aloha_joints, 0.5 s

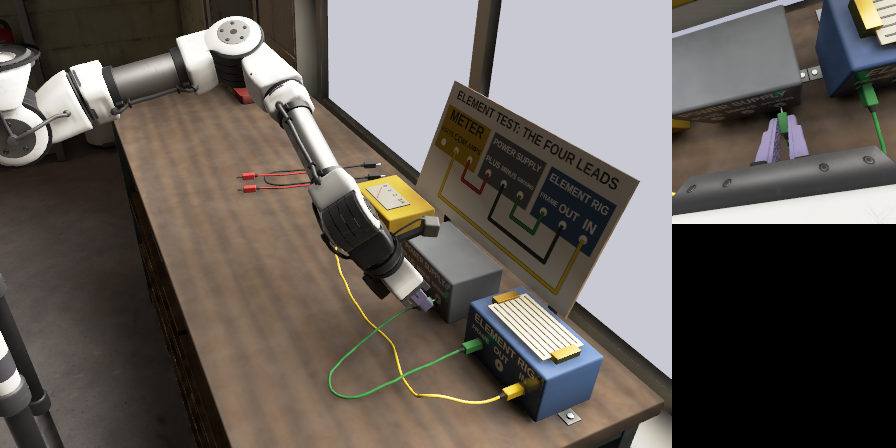R joints 5 104 115 95 -64 -68 77, 725 -407 43, 57 -7 -82, -12 -99 0, 12. Torso joints 646. Base. Camera 221 -979 671, 43 72 -54, 85 -52 0
[0.089, 1.808, 2.013, 1.664, -1.124, -1.184, 1.336, 0.11, 0.646, 0.000, 0.000, 0.000]

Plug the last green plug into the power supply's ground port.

[0.088, 1.803, 2.013, 1.646, -1.124, -1.178, 1.351, 0.00, 0.646, 0.000, 0.000, 0.000]
